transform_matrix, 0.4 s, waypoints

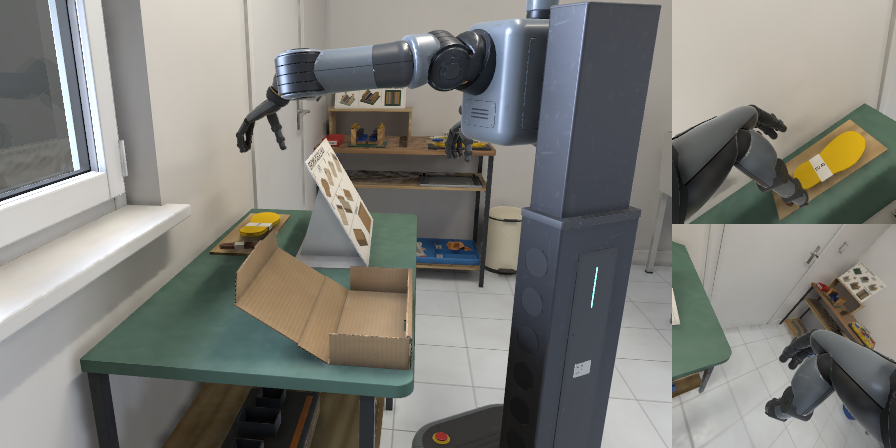R 501 -144 205, -1 0 -100, 100 0 -1, 60, tips 16 8 124, 27 85 125, 6 85 125, -16 85 121. L 574 466 267, 5 -9 -99, -56 -82 5, 90, tips 17 6 124, 28 -100 125, 6 -100 125, -17 -100 121. Base. Camera -873 864 489, 88 -37 -29, -39 -92 -1
right matrix: 0.002 1.000 -0.007 0.501 1.000 -0.002 0.000 -0.144 0.000 -0.007 -1.000 0.205; gripper: 0.060; thumb: 0.016 0.008 0.124; index: 0.027 0.085 0.125; middle: 0.006 0.085 0.125; ring: -0.016 0.085 0.121
left matrix: 0.824 -0.564 0.052 0.574 -0.559 -0.824 -0.092 0.466 0.095 0.047 -0.994 0.267; gripper: 0.090; thumb: 0.017 0.006 0.124; index: 0.028 -0.100 0.125; middle: 0.006 -0.100 0.125; ring: -0.017 -0.100 0.121
base: 0.000 0.000 0.000

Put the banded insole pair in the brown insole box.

right matrix: 0.002 1.000 -0.008 0.501 1.000 -0.002 0.001 -0.145 0.001 -0.008 -1.000 0.205; thumb: 0.016 0.008 0.123; ring: -0.016 0.086 0.121
left matrix: 0.846 -0.526 0.091 0.597 -0.515 -0.849 -0.119 0.484 0.140 0.054 -0.989 0.148; index: 0.029 -0.100 0.125; ring: -0.018 -0.100 0.121
